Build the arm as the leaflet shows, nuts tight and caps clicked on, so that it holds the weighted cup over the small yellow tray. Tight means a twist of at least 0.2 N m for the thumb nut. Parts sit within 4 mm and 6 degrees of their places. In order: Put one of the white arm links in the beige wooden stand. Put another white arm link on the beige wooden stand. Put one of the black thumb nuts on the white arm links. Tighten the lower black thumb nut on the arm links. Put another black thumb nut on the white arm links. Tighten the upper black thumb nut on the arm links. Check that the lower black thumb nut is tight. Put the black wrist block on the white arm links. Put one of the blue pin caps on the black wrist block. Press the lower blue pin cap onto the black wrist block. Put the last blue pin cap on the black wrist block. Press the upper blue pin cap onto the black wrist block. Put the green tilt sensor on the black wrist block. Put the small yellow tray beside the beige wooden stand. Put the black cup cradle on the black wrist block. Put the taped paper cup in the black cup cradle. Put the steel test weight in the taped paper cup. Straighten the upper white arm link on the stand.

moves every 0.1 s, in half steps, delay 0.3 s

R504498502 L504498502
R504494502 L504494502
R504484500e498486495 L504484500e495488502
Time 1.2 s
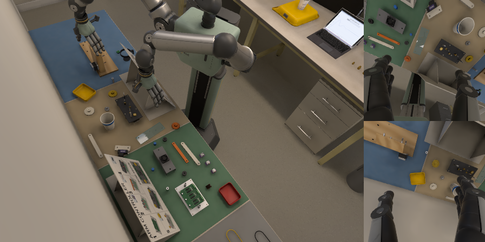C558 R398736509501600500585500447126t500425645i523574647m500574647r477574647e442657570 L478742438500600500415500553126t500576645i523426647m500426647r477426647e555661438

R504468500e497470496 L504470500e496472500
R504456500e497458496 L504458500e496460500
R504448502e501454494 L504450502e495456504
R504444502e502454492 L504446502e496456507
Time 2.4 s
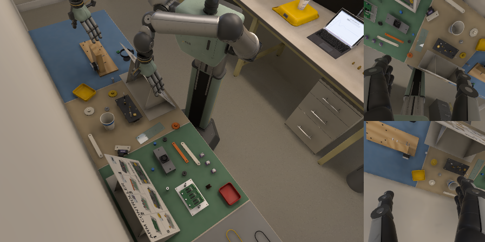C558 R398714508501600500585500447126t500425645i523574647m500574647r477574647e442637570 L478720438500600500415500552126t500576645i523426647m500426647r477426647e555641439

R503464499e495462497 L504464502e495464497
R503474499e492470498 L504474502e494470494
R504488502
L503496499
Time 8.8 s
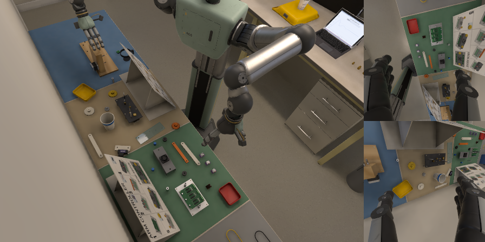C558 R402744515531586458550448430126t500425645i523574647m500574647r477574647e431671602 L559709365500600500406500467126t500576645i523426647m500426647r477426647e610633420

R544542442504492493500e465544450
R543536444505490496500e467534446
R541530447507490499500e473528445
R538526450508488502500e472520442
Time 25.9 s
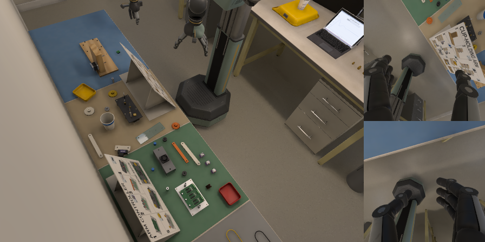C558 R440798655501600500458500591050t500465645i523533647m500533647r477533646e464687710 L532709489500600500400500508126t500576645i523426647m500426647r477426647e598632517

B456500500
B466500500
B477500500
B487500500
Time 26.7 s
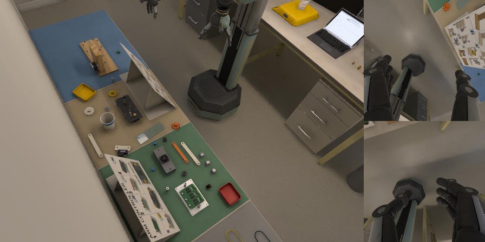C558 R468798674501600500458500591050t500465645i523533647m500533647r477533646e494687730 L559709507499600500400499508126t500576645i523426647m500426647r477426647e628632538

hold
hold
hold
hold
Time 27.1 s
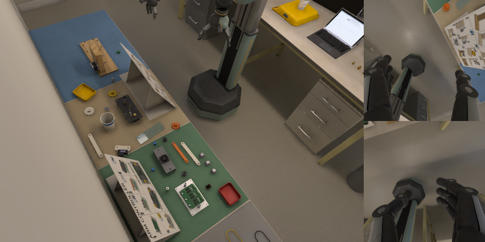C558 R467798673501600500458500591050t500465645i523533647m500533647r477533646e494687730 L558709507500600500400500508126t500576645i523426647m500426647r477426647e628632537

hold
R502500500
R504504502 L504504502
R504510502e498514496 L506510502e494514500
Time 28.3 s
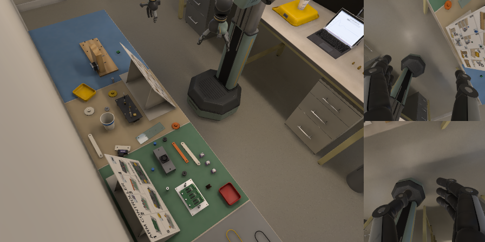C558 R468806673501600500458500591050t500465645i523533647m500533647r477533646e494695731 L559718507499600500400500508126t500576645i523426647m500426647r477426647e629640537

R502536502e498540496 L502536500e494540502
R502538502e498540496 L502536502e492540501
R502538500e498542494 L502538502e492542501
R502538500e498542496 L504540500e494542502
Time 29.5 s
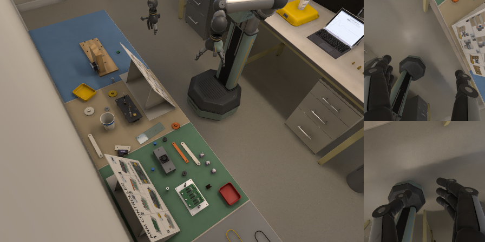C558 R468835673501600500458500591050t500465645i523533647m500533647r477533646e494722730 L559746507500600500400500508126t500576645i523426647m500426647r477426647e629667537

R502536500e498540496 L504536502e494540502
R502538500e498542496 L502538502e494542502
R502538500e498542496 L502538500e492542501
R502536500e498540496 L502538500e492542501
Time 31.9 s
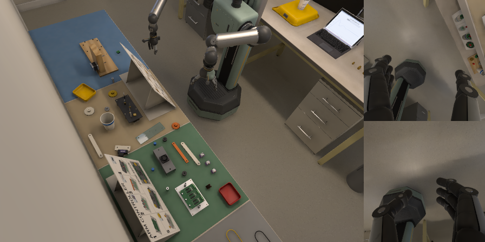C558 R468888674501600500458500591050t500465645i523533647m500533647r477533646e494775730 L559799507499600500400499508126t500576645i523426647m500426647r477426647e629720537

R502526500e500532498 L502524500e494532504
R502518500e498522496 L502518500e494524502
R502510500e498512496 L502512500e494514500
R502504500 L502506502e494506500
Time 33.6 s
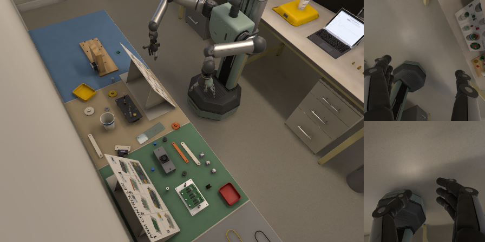C558 R468906673501600500458500591050t500465645i523533647m500533647r477533646e494793730 L559817507500600500400500508126t500576645i523426647m500426647r477426647e628738537

R502540502e498540496 L502540500e496542500
R502534500e500540498 L502536500e496540502
R502538500e498542498 L502538500e496542500
R502538502e498540496 L502536500e494540500
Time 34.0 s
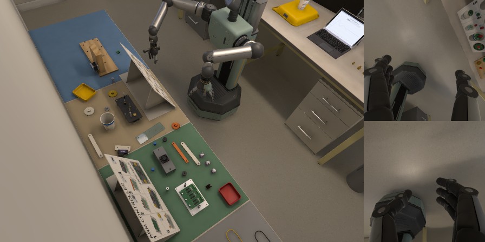C558 R468915673501600500458500591050t500465645i523533647m500533647r477533646e494803730 L559826507500600500400500508126t500576645i523426647m500426647r477426647e629748537

R500536500e498538496 L502536500e494538502
R500536500e498540496 L502536502e496540502
R502540500e498542496 L502540502e496544500
R502542500e498544496 L502542500e496544500
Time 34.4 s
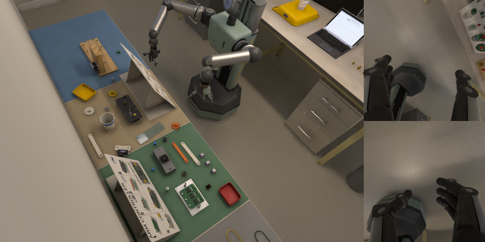C558 R468924674501600500458500591050t500465645i523533647m500533647r477533646e494812730 L559836507500600500400500508126t500576645i523426647m500426647r477426647e629757537

R500540500e498544498 L502542500e494542500
R500536500e500540498 L502538500e496540500
R502536502e498540498 L502538500e496540500
R502536500e498540496 L502538500e496540500
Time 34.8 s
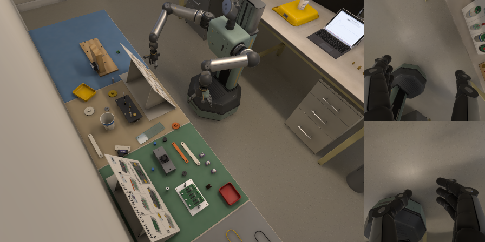C558 R468934673501600500458500591050t500465645i523533647m500533647r477533646e494820730 L559845507500600500400500508126t500576645i523426647m500426647r477426647e629766537

R500538500e498540496 L502538500e496540500
R500534500e498538496 L502534502e496540502
R502538500e498540498 L502538502e496542502
R502540500e500544498 L502540500e494544502
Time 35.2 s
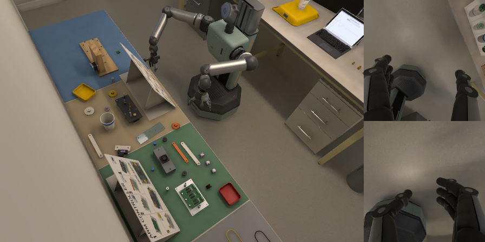C558 R468942673501600500458500591050t500465645i523533647m500533647r477533646e494829730 L559853507499600500400500508126t500576645i523426647m500426647r477426647e629774537

R502544500e498546498 L502542500e494546500
R500544500e498546496 L502544500e496546498
R500540502e498542496 L502542500e496542498
R500534500e500538498 L502536500e496538502
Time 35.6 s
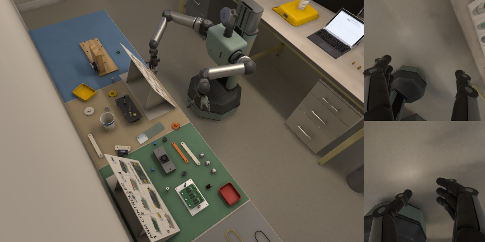C558 R468951673501600500458500591050t500465645i523533647m500533647r477533646e494838730 L559862507500600500400500508126t500576645i523426647m500426647r477426647e629783537

R502536500e500540498 L502538500e496540502
R502540500e500542498 L500540500e496544500
R502542502e498542498 L500542500e496544498
R500538500e498540496 L502538502e496540500
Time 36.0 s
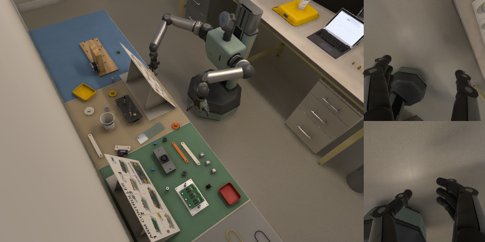C558 R468959673501600500458500591050t500465645i523533647m500533647r477533646e494847730 L559871507499600500400499508126t500576645i523426647m500426647r477426647e629792537

R500534500e498540498 L502536502e496540502
R500536500e500542498 L502536500e496542502
R500538500e500542498 L502538500e496542502
R502542500e498544496 L502542500e496544500
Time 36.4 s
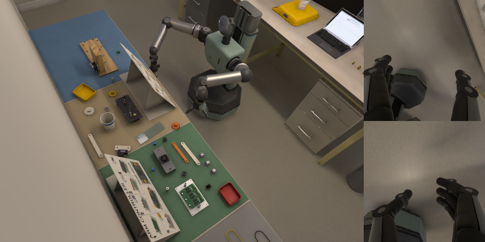C558 R468968674501600500458500591050t500465645i523533647m500533647r477533646e494856730 L559879507500600500400500508126t500576645i523426647m500426647r477426647e628801537

R502542500e498544496 L502544500e496544500
R500542500e498544498 L502542500e496544500
R500542500e498544498 L502542502e496544500
R500540500e498542498 L500540500e496544500
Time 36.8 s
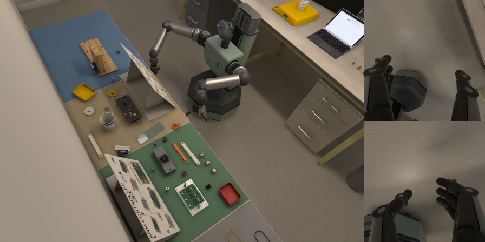C558 R468978673501600500458500591050t500465645i523533647m500533647r477533646e494865730 L559889507500600500400500508126t500576645i523426647m500426647r477426647e628810537

R502538500e500542498 L500540500e496544500
R502540500e500544498 L502540500e496544500
R500538500e500542498 L502538500e496542502
R500534502e500540500 L502534500e496540504
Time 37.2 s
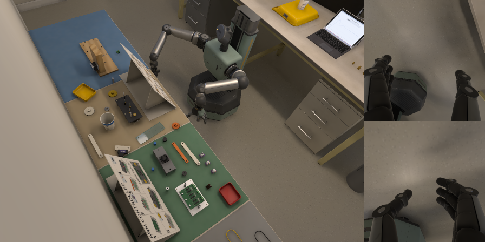C558 R468987673501600500458500591050t500465645i523533647m500533647r477533646e494874730 L559898507499600500400499508126t500576645i523426647m500426647r477426647e628819537

R500526500e500536502 L500528500e496536504
R500520500e500526500 L500520502e496526502
R500514500e498516498 L502514502e496518500
R500508500e498508496 L502508500e496510500
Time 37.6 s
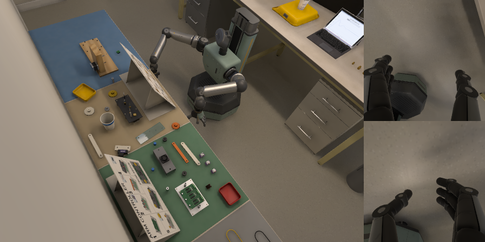C558 R468995674501600500458500591050t500465645i523533647m500533647r477533646e494883730 L559906507500600500400500508126t500576645i523426647m500426647r477426647e628828537

hold
hold
hold
R502508500e500512498 L502510500e496510500
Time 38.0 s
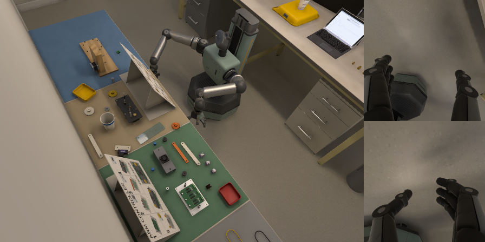C558 R468998674501600500458500591050t500465645i523533647m500533647r477533646e494887730 L559909507500600500400500508126t500576645i523426647m500426647r477426647e628832538

R502524500e500526498 L502524500e496526500
R500540500e498540498 L500540500e498542498
R500546500e498546496 L500548502e498548496
R500548500e498546496 L502550502e498546496
R500544500e498544498 L502544500e498542498
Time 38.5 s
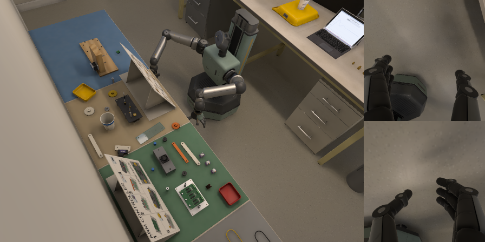C558 R468999674501600500458500591050t500465645i523533647m500533647r477533646e494889730 L559912507500600500400500508126t500576645i523426647m500426647r477426647e628834538

R500532500e500538500 L502532500e496538502
Re502524502 Le496524506
L500500500
R500498500
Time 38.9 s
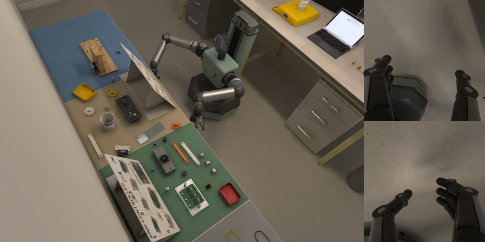C558 R468999673501600500458500591050t500465645i523533647m500533647r477533646e494899730 L559921507500600500400500508126t500576645i523426647m500426647r477426647e628844537

hold
hold
E501499
E508484
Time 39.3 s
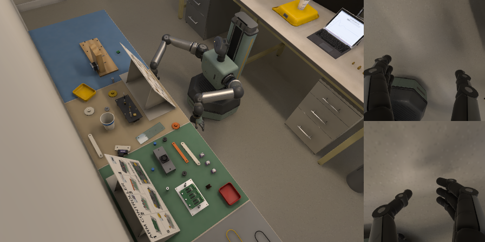C558 R468999674501600500458500591050t500465645i523533647m500533647r477533646e494902730 L559924507499600500400500508126t500576645i523426647m500426647r477426647e628847538

E522458
E535433
E538426
E530443
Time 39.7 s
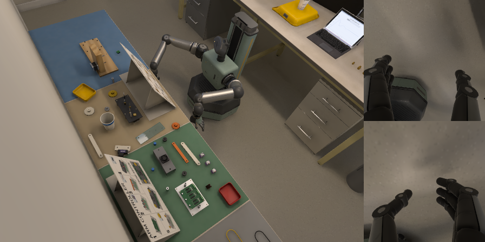C558 R468999674501600500458500591050t500465645i523533647m500533647r477533646e494902730 L559924507500600500400500508126t500576645i523426647m500426647r477426647e628847538

hold
hold
hold
hold
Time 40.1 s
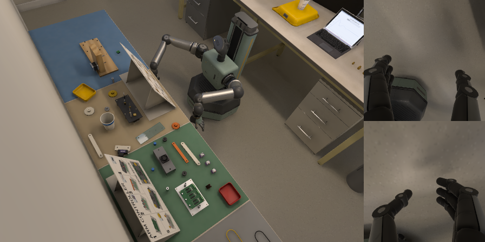C558 R468999674501600500458500591050t500465645i523533647m500533647r477533646e494902730 L559924507500600500400500508126t500576645i523426647m500426647r477426647e628847538

hold
hold
R500512451485518500500t500501500i500499500m500499500
R500526403468536502500t500505500i500496500m500495500r500496500
R501528383463544501500i500495500r500495500
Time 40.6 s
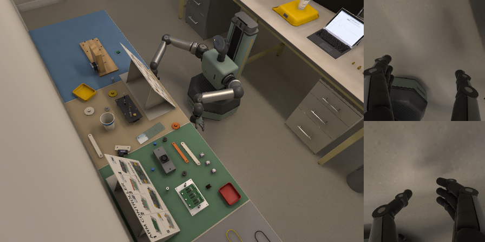C558 R468999674501600500458500591050t500465645i523533647m500533647r477533646e494902730 L559924507500600500400500508126t500576645i523426647m500426647r477426647e628847538

R501520381459550498500t500506500i500495500m500494500
R499512380456554493500t500505500i500495500m500495500r500495500
R497508380453558488500t500503500i500499500m500498500r500499500
R492500385451562483500t500506498i500497499m500497499r500497499e504544493
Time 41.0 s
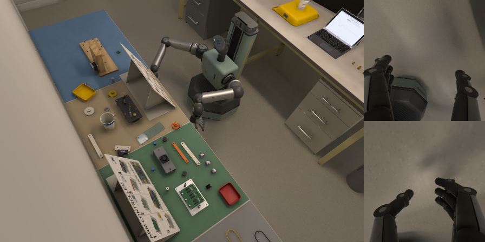C558 R468999656499598483478517596044t500468645i523530647m500530647r477531647e493907728 L559924507500600500400500508126t500576645i523426647m500426647r477426647e628847538

R488492392448564479500t500502500i500498500m500499500r500498500e507544498
R481484404446568476500t500503499m500498500r500499500
R472480421447568472500t500499500m500500501
R466476440448566470500t500499500m500501500r500499500
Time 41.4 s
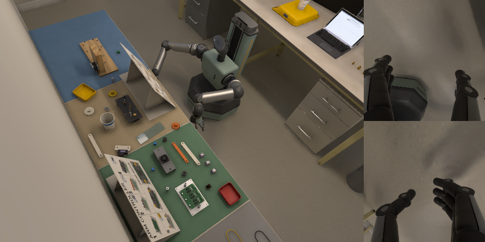C558 R467999627492586450527550582034t500473645i523526646m500525646r477527646e493916725 L559924507500600500400500508126t500576645i523426647m500426647r477426647e628847538

R460476455448564468500m500501500
R453476474448564468500
R449476491449564466500
R444476511447564466500
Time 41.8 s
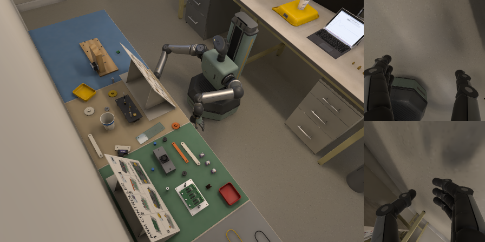C558 R460999611478566428570562536034t500474644i523525647m500525647r477526646e496927725 L559924507500600500400500508126t500576645i523426647m500426647r477426647e628847538

R439478528446562468500
R436484548446562468500e525536517
R437486562446560468500
R436490581445560472500
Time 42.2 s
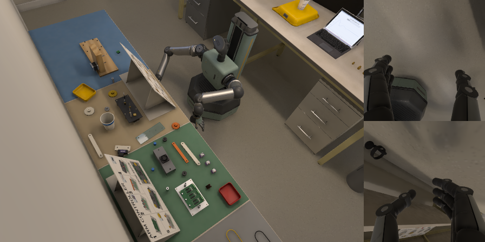C558 R448999610456545422587543476034t500473645i523525647m500525647r477525646e500937728 L559924507499600500400499508126t500576645i523426647m500426647r477426647e628847538

R438496598447560474500
R446498608448556477500
R453500612451552481500
R463504612456548487500e524518520
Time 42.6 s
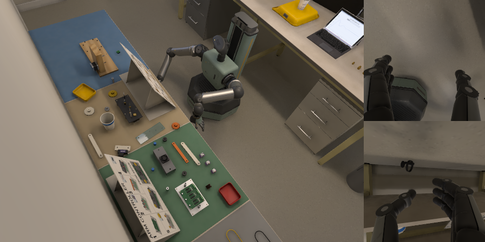C558 R434999625432529433571504430034t500473645i523525647m500525647r477525646e506944733 L559924507500600500400500508126t500576645i523426647m500426647r477426647e628847538

R469504616457546489500
R477502616461542492500
R482502619462540495500
R489502619464538497500
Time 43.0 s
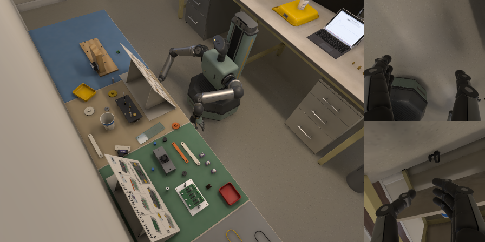C558 R424999650414520454539468414034t500473645i523525647m500525647r477525646e512948739 L559924507500600500400500508126t500576645i523426647m500426647r477426647e628847538

R494502620465538499500
R500502622467538502500e520508517
R505502621468536504500e518504517
R509498620472534505500
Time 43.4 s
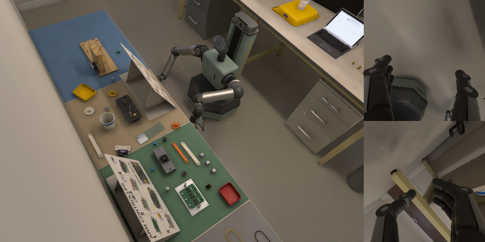C558 R420999676404514476511442419034t500473645i523525647m500525647r477525646e518951745 L559924507499600500400500508126t500576645i523426647m500426647r477426647e628847538

R513496619473532508500
R520494618473532510500
R524494617473532510500
R528490616476530513500
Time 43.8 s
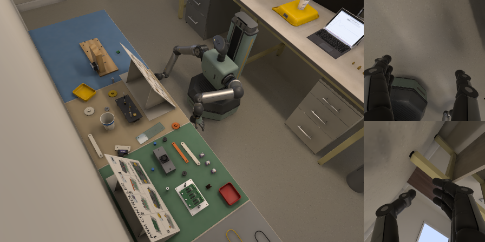C558 R421999704400509499494425434034t500473645i523525647m500525647r477525646e522951750 L559924507500600500400500508126t500576645i523426647m500426647r477426647e628847538

R531490613478528513500
R527490589483524510500e511496513
R519490565487518509500
R510494533
